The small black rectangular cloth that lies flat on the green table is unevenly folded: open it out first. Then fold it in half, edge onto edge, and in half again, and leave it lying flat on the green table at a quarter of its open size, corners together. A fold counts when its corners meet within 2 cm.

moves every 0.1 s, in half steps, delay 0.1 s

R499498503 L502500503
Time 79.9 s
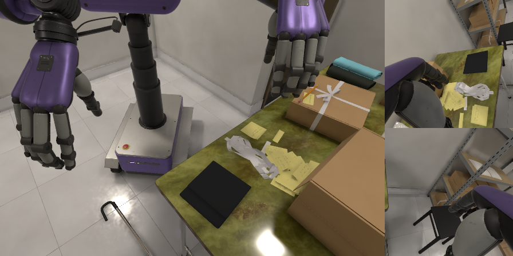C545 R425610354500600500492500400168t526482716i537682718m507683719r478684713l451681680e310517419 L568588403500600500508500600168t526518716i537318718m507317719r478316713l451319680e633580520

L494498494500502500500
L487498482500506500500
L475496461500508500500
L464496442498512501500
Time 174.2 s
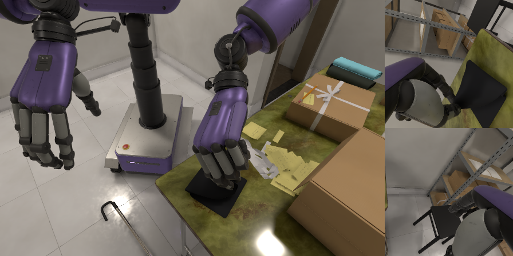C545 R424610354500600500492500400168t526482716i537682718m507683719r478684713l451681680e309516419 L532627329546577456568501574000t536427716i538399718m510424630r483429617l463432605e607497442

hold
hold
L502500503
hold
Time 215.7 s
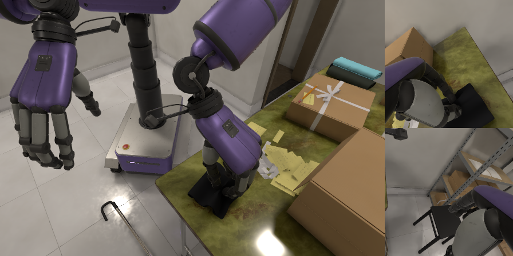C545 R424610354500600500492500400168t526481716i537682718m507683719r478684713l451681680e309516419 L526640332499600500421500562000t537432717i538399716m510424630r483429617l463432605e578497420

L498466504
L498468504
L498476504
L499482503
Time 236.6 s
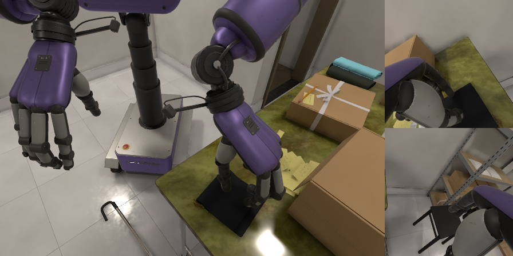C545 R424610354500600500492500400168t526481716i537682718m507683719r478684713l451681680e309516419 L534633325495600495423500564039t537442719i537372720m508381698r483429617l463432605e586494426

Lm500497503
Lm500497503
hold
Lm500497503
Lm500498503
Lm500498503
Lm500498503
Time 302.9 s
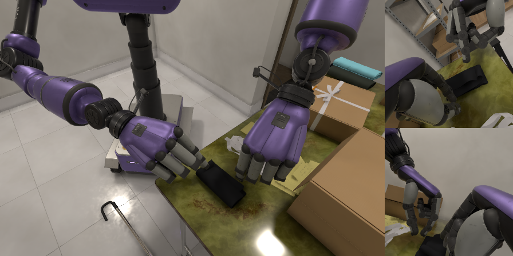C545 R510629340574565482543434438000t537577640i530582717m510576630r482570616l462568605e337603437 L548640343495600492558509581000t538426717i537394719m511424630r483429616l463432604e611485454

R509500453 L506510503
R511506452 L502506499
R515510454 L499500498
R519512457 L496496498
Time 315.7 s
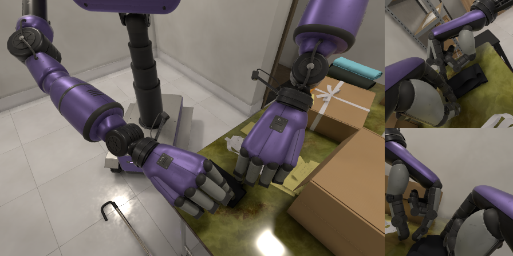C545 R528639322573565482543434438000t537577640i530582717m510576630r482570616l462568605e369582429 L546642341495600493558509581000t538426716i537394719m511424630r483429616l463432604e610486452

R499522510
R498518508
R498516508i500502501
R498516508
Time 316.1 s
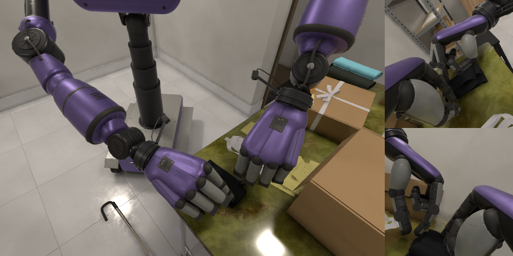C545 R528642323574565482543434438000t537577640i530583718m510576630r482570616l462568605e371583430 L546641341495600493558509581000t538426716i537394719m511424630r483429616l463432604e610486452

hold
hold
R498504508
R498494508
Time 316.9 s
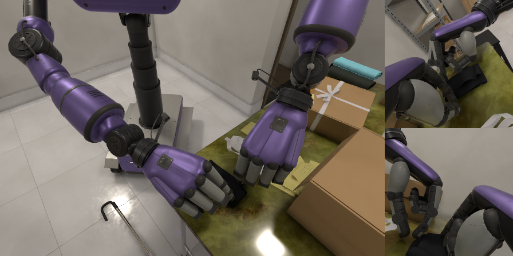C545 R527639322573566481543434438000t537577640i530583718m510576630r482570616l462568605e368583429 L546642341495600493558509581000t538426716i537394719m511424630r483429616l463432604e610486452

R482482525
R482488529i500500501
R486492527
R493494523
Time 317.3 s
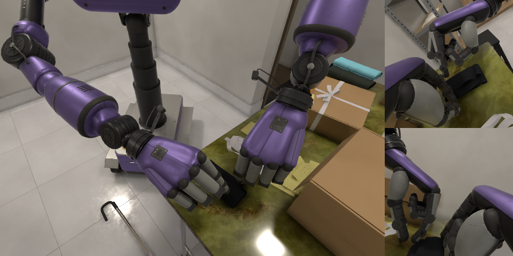C545 R523634325572566481543435438000t537577640i530583718m510576630r482570616l462568605e359588430 L546642341495600493558509581000t538426716i537394719m511424630r483429616l463432604e610486452

R499498519
hold
hold
hold
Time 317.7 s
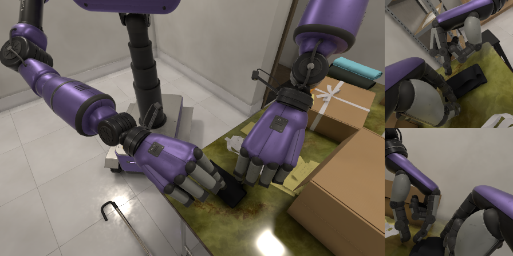C545 R522633327573566481543434438000t537577640i531582717m510576630r482570616l462568605e356590430 L546642341495600493558509581000t538426716i537394719m511424630r483429616l463432604e610486452

hold
hold
R502500511
R503500512
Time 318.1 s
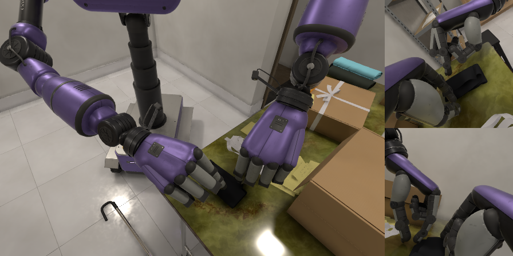C545 R522633327573566481543434438000t537577640i531582717m510576630r482570616l462568605e356589430 L546642341495600493558509581000t538426716i537394719m511424630r483429616l463432604e610486452

hold
hold
hold
L502486503
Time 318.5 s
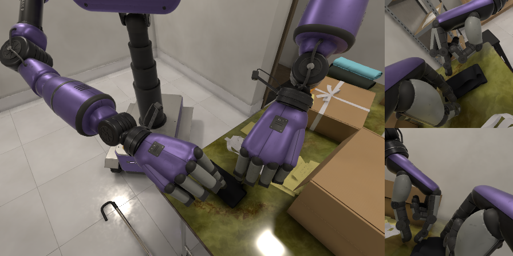C545 R522633328573566481543434438000t537577640i531582717m510576630r482570616l462568605e356590430 L546642341495600493558509581000t538426716i537394719m511424630r483429616l463432604e610486452

L501472506
L501460509
L501458513500500500500
L498464520493500504500
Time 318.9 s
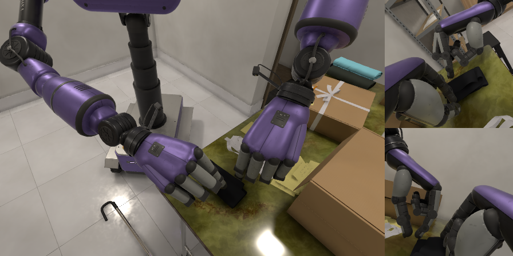C545 R522633328573566481543434438000t537577640i531582717m510576630r482570616l462568605e356589430 L546637342494600492558510581000t538426716i537394719m511424630r483429616l463432604e610483454

L497472527487500510500
L499478533484502512500
L498478532483502515500
L495480531483500515500
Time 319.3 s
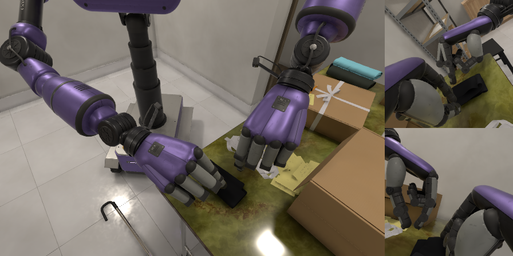C545 R522633328573566481543434438000t537577640i531581717m510576630r482570616l462568605e356589430 L545630346489598483557520580000t538426716i537394719m511424630r483429616l463432604e622489467

L498482529487500513500
L503486524490500511500
L501490513
hold
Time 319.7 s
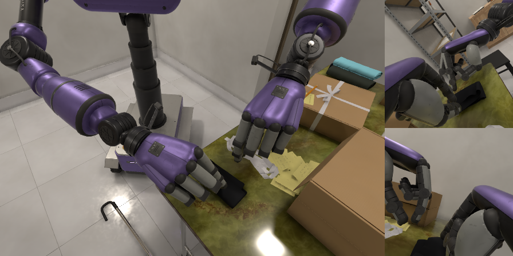C545 R522633328573566481543434438000t537577640i531581717m510576630r482570616l462568605e356590430 L543627351481594472555534577000t538426716i537394719m511424630r483429616l463432604e634506484

hold
L505496504
R502498508 Lt501500500i500498501
Lt520491498i501482503m500500513r500501503
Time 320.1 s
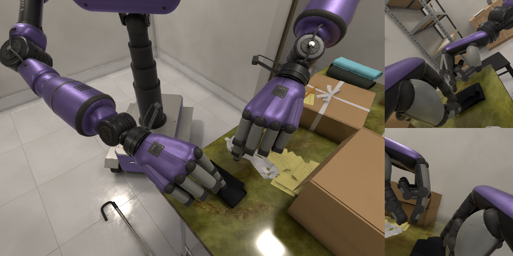C545 R522634328573566481543434438000t537577640i531581717m510576630r482570616l462568605e356590430 L542627351480594472555534577000t538426716i537394719m511424630r483429616l463432604e634506485

Lt557466481i505420495m497476561r499498535l500501512
Lt571439456i508378467m495396588r492446587l492483555
Lt549421434i508390453m497322539r486354574l476418575
Lt504424430i505439459m500345489r488325513l464365536
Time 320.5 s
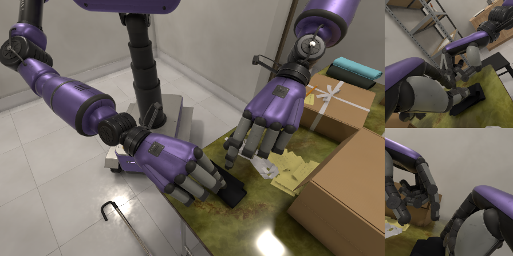C545 R522633328573566481543434438000t537577640i531581717m510576630r482570616l462568605e356590430 L543627351480594473554534577013t596394698i542315715m507395698r481425661l465432625e634506484

Lt485453457i502477479m502420465r496385474l471382493
Lt490483484i500491492r501470483l486443475
Lt502508507i493518518m500515511r501502502l500487490
Lt497531521i483572547m499583533r502546525l505516511
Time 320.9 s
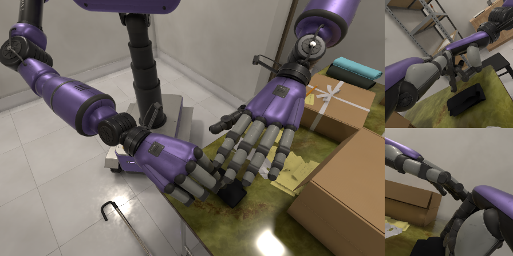C545 R522633328573566481543434438000t537577640i531581717m510576630r482570616l462568605e356590430 L543626351479594472554535576048t603321630i547251672m507241688r470258682l426296660e634507485

Lt477552524i483628549m501658498r507630510l516572524
Lt450567510i492636523m503651439r511656454l528626487
Lt433566489i501586501m504590413r510611410l528612436
Lt435568485i502532495r505539429l531553426
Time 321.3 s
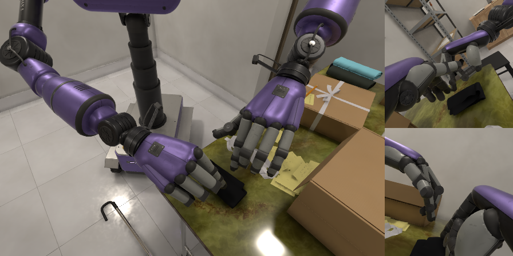C545 R522633328573566481543434438000t537577640i531581717m510576630r482570616l462568605e356590430 L543627351481594473554533577000t603353657i528375725m508398688r477392693l430380680e634505484

Lt438567483i499507498
Lt443564484m501501495r500500490l500500488
L501496506498502501500t442567481i498505499
L494496510495500503500t442567481m500500498l500500498
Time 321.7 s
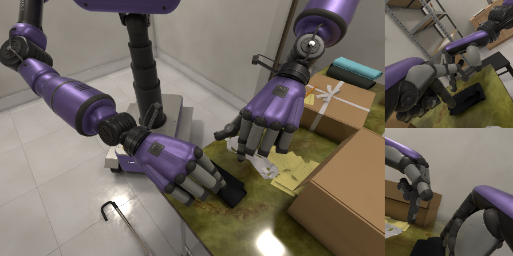C545 R522633328573566481543434438000t537577640i531581717m510576630r482570616l462568605e356590430 L543627351480594472554534577000t599354661i528404721m511424632r482431620l461432606e634506484

L486496515493500504500t469575471i498504499l500500499
L485498518491500505500t477559491
L481494518491500508500t484527498i496493502
L482496517491500508500t484525498i495493501
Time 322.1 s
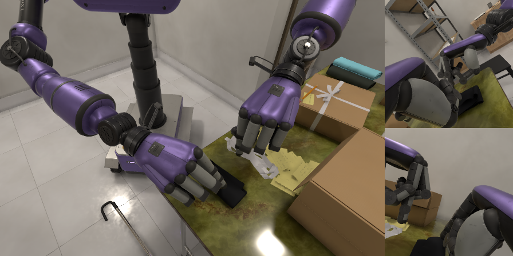C545 R522633328573566481543434438000t537577640i531581717m510576630r482570616l462568605e356590430 L539627352478592469554538575000t557397644i532425715m511424630r482430615l461432604e637513488

L487496517492500507500t484525500
L491496517492500507500t485525499i494485504
L492494514492500507500t485526502i492479506e500542504
L492496514492500507500e499532498
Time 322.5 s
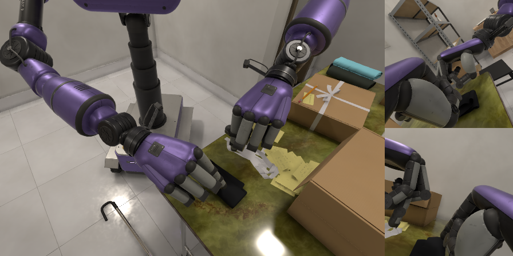C545 R522633328573566481543434438000t537577640i531581717m510576630r482570616l462568605e356590430 L535628354475590465553544573000t557398644i535439707m511424630r482430615l461432604e639525493

L494496513494500506500t485527501i491473509e497520490
L495496512495500503500t486527501i490469511e494508482
L494494513497500502500t486527502i489467512e495498475
L489496513498500504500t494510499i492483504e494492471
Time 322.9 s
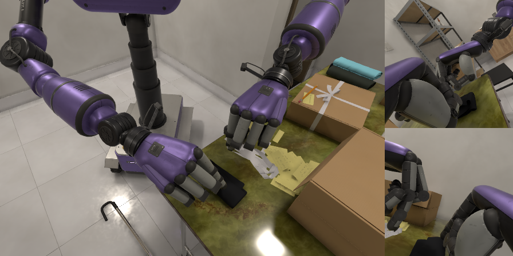C545 R522633328573565481543434438000t537577640i531581717m510576630r482570616l462568605e356590430 L533629355472588461551548571000t548416646i532423711m511424630r483430615l461432604e640529495

L490502511498500504500t496502498i495498500e491492466
L491500508497500502500t496500497i495501499
L490502511497500502500
L485508514495500503500t498499498
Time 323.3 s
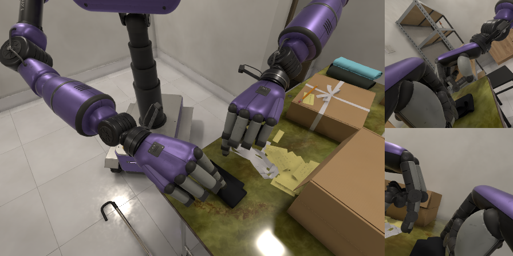C545 R522633328573566481543434438000t537577640i531581717m510576630r482570616l462568605e356590430 L531630356470586459550551570000t540425644i530410715m511424630r483430615l461432604e640530495

L481518518492500507500
L480516517492500507500t499499499
L485512514495500503500t499499499
L493504509498502501500
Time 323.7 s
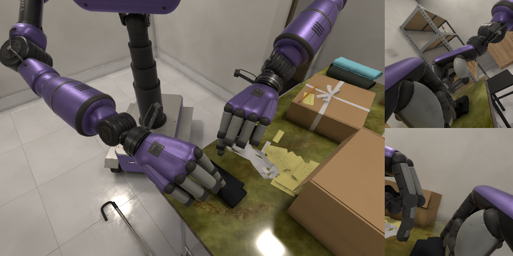C545 R522633328573566481543434438000t537577640i531581717m510576630r482570616l462568605e356590430 L527633359467582454548557567000t538424642i530410715m511424630r483430615l461432604e639530493

hold
hold
hold
L498502501e486484453
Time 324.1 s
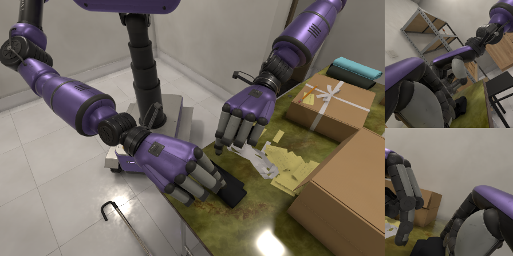C545 R522633328573566481543434438000t537577640i531581717m510576630r482570616l462568605e356590430 L526634360466582453548558566000t538424641i530410715m511424630r483430615l461432604e639530492

L499510503t499499499e484480445
L499514503e483480443
L499516503e482480441
L498514504e481480439
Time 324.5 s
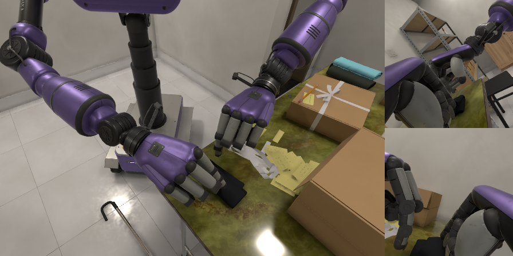C545 R522633328573566481543434438000t537577640i531581717m510576630r482570616l462568605e356590430 L526636359466582453548558566000t537423641i530410715m511424630r483430615l461432604e638529489

L497514502e479480440
L495512499e477480437
L494510494e472474433
L492504491e470474429
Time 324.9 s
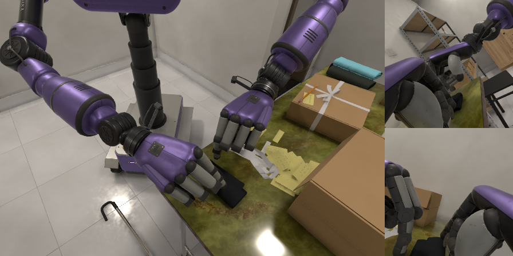C545 R522633328573566481543434438000t537577640i531581717m510576630r482570616l462568605e356590430 L525639359466582453547558566000t537423640i530410715m511424630r483430615l461432604e636526484

L493500488e471470431
L491500489e470472434
L492498491i496502500e468476433
L497508499i497503501e469482439
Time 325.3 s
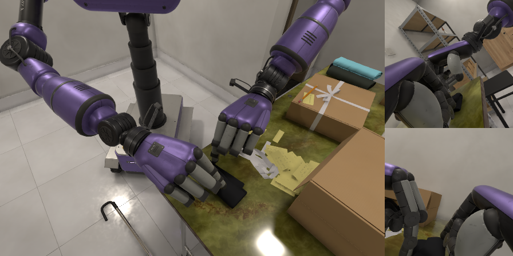C545 R522633327573565481543434438000t537577640i531581717m510576630r482570616l462568605e356589430 L523640356466581453547558566000t537423640i530410715m511424630r483430615l461432604e633522476

L500506500i498503501e473478446
L499508503i498503501e469484444
Re516480491 L499510503i499502500e471486447
L501510502i499502500e474492452
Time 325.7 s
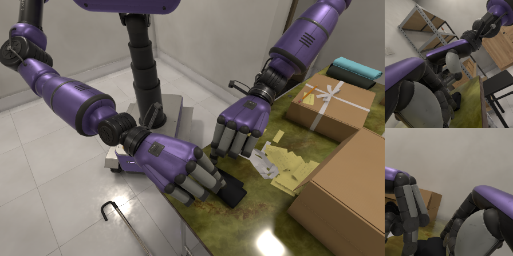C545 R522633328573565481543434438000t537577640i531581717m510576630r482570616l462568605e356590430 L523642356466581453547558566000t537423640i530413716m511424630r483430615l461432604e630518470

L501502502i499502500
Li499503501
Li500503500
Li500504499
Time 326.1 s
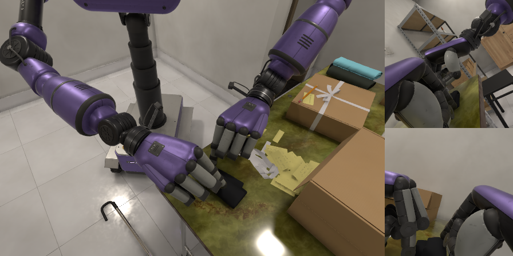C545 R522633328573566481543434438000t537577640i531581717m510576630r482570616l462568605e356590430 L523643356466582453548558566000t537423640i530414718m511424630r483430615l461432604e629518468

Li501504499
R501500506 Li501505499
R500502496 Li501505498
R496504486
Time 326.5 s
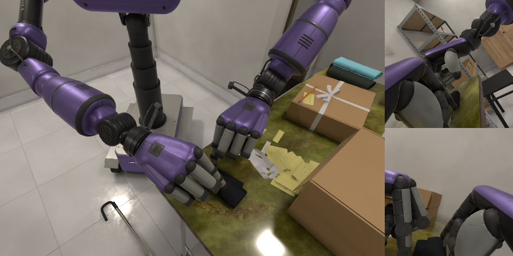C545 R522633328573566481543434438000t537577640i531581717m510576630r482570616l462568605e356589430 L523643355466582453548558566000t537423640i530416718m511424630r483430615l461432604e629517468

R496506481 Li500501499
R496506481
R498510485
R498516489 Li500499500
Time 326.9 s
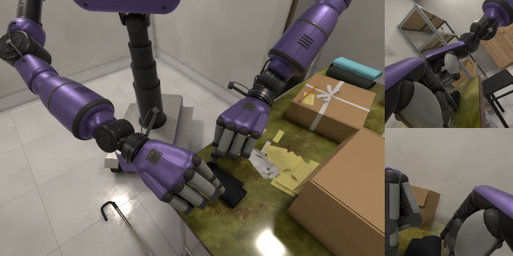C545 R521635323574565482543434438000t537577640i531581717m510576630r482570616l462568605e359583427 L523643355466582453548558566000t536424641i531420716m511424630r483430615l461432604e629517468

R504522502 Li500498500
R512520516
R515516526 Li499497501
R515512529
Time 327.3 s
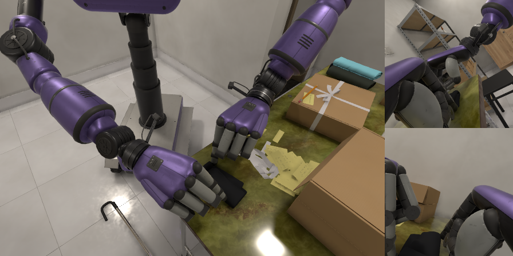C545 R522639321574565482543434438000t537577640i531581717m510576630r482570616l462568605e363582427 L523643355466582453548558566000t536424641i531420716m511424630r483430615l461432604e629517468

R509510523 Li499496501
R505510516 Li499496501
R502512511 Li499495501
R502512511
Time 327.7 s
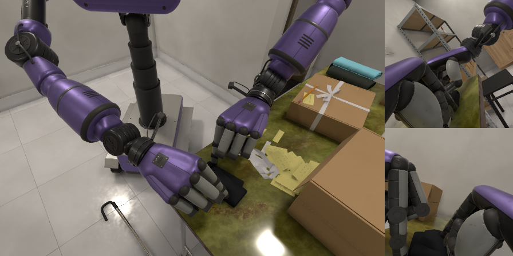C545 R524641324573566481543434438000t537577640i531581717m510576630r482570616l462568605e364586430 L523643356466582454548558566000t536424641i531419717m511424630r483430615l461432604e629517468

R502512511 Li499494502
R502512511i499503501 Li499494502
Ri499503501 Li499493502
hold
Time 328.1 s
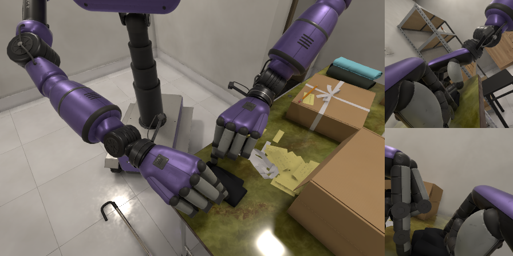C545 R524643325573565481543434438000t537577640i530583718m510576630r482570616l462568605e364587430 L523643356466582454548558566000t536423640i530417718m511424630r483430615l461432604e629517468

L503500501i499496501
hold
L501500502i499495502
L500500504
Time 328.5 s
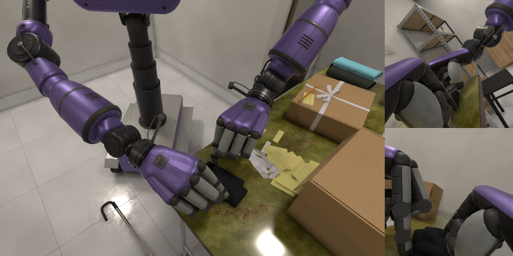C545 R524643325573565481543434438000t537577640i530585718m510576630r482570616l462568605e364587430 L523643356466582454548557566000t537423640i530416718m511424630r483430615l461432604e629518468

Ri500499500 L500500507
L499498510i499500500
Ri500498499 L499498510i499500500
L499498510i500503499
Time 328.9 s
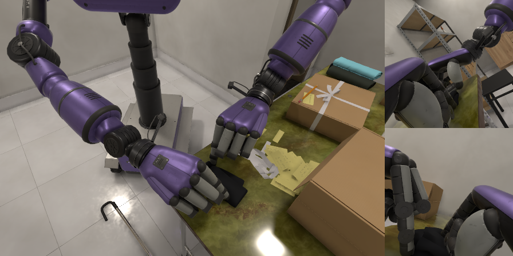C545 R524643325573565481543434438000t537577640i530586719m510576630r482570616l462568605e364587430 L522643357466582454548557567000t537423640i529411720m511424630r483430615l461432604e629518469

Ri500497499 L498498508i500504499
Ri500501500 L498498508i501504499
R501506509i499500500 L499498510
Ri500499500
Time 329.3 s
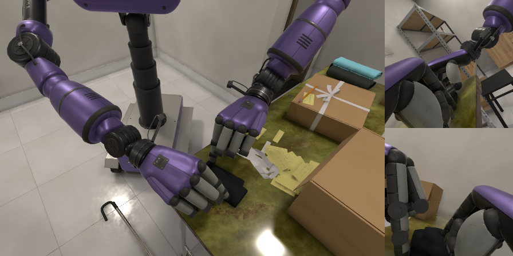C545 R524643325573565481543434438000t537577640i530586718m510576630r482570616l462568605e364587430 L522643358466582453548557566000t537423640i530415718m511424630r483430615l461432604e630518469

Ri500501501
Ri501495498
Ri501494498
L504496502500498500500
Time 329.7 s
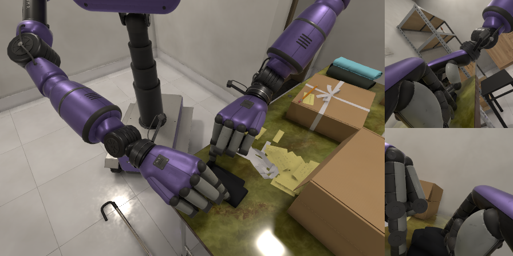C545 R524643325573565481543434438000t537577640i530587719m510576630r482570616l462568605e364587430 L522643359466582454548557566000t537423640i530416718m511424630r483430615l461432604e630518470

Ri501493498 L511488510498492501500
L516480516497486502500
L518478519495478503500
Ri501494498 L515484514494472501500e484498470
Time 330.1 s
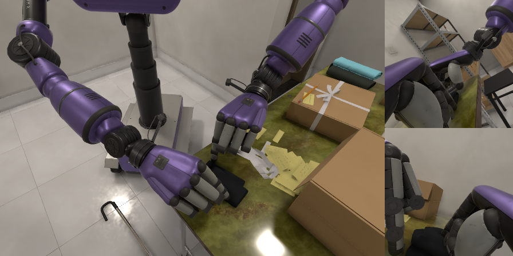C545 R524643325574565481543434438000t537577640i530585718m510576630r482570616l462568605e365587430 L524641360468581451543559569000t537423640i530416718m511424630r483430615l461432604e632519474

Re526484496 L513492511494468501500e470490437
L511498507494468501500e461492421
L508502505493476500500e460496419
L503508505493488500500e462500427
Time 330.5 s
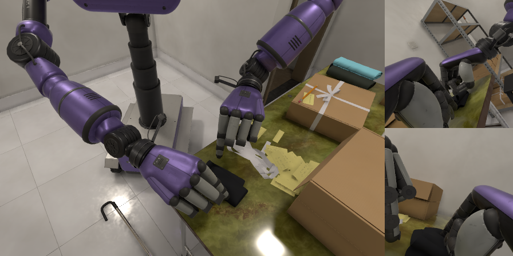C545 R524643325574565481543434438000t537577640i530583718m510576630r482570616l462568605e364587430 L527638361478578441525563573000t537423640i530416718m511424630r483430615l461432604e630519470

L500504500491494501500e462498432
L498508501494494501500e447484413
Ri500497499 L498512501494494501500e420470384
Ri500497499 L499504498491494501500e396462366
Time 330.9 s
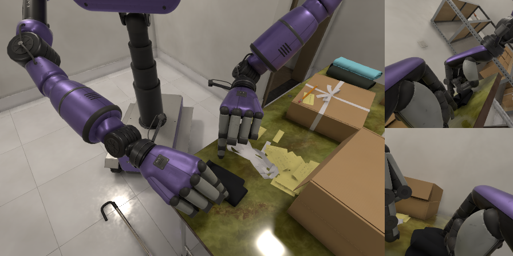C545 R525643325573565481543434438000t537577640i530583718m510576630r482570616l462568605e364587430 L528640362482574435518567572000t537423640i530416718m511424630r483430615l461432604e624519459

L501498497494494497500e404466387
Ri500498499 L501498497498496497500e436482431
L499498498
hold
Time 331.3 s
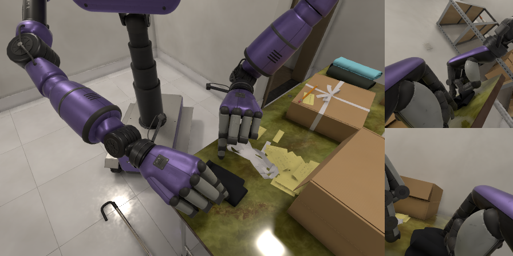C545 R524643325574565481543434438000t537577640i530583718m510576630r482570616l462568605e364587430 L529640361483570431515571569000t537423640i530416718m511424630r483430615l461432604e610512442

Ri500499500
Ri500501500
hold
R501504509 L510490497503502498500
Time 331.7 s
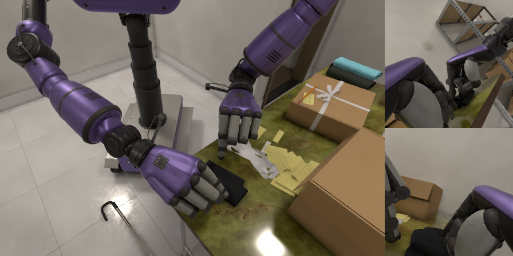C545 R524643325574565481543434438000t537577640i530583718m510576630r482570616l462568605e364587430 L529640361484571431515571569000t537423640i530416718m511424630r483430615l461432604e609512441

R501498509i500497499 L519480489510502497500
R501490509i500495499 L529470483514504496500e521444539
R502484511i500497499 L537462476516504495500e542450568
R503480512i500499499 L542464468518504494500e542460571
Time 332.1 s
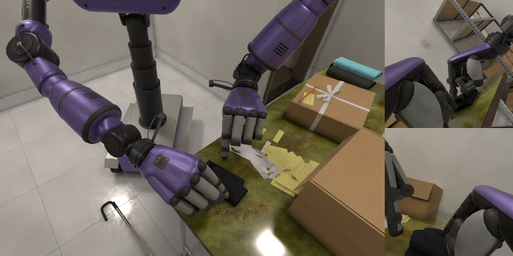C545 R524642325573565482543434438000t537577640i530583718m510576630r482570616l462568605e364586430 L532637359484575436518566573000t537423640i530416718m511424630r483430615l461432604e613504447

R505480513i499502501 L542468461520504495500e514452543
R506480510 L543470454519502496500e504458526
R508482514 L544472453516502495500e501472518
R513482518i499503501 L546474456515502494500e493476504
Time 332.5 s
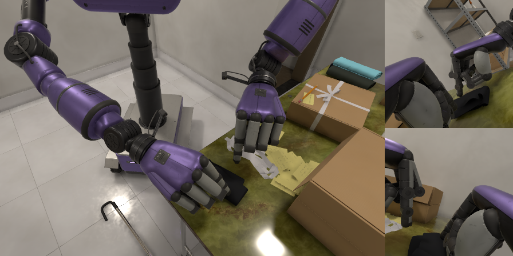C545 R525638325573566482543435438000t537577641i531581717m510576630r482570616l462568605e363586429 L540632351485584448523554581000t537423640i530416718m511424630r483430615l461432604e620494462

R515486517 L544476456513500495500e495486499
R513486513 L535476461509498495500e491494489
R510492513 L528484477507500496500
R507494512 L514490489
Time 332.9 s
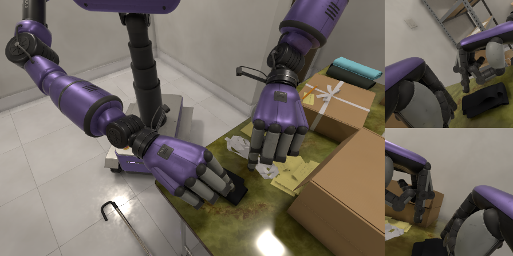C545 R528635327573566481543435438000t537577640i530583718m510576630r482570616l462568605e363587430 L549628342486590459526543586000t537423640i530416718m511424630r483430615l461432604e622489467

R502496511i500501500
hold
hold
L502496503499498498500
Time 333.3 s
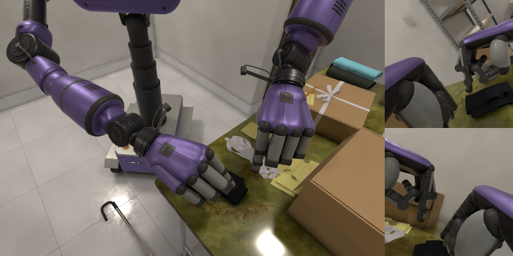C545 R528634327573566481543435438000t537577640i531581717m510576630r482570616l462568605e364587430 L551627340487591460527542587000t537423640i530416718m511424630r483430615l461432604e622488468

hold
hold
R502500508
hold
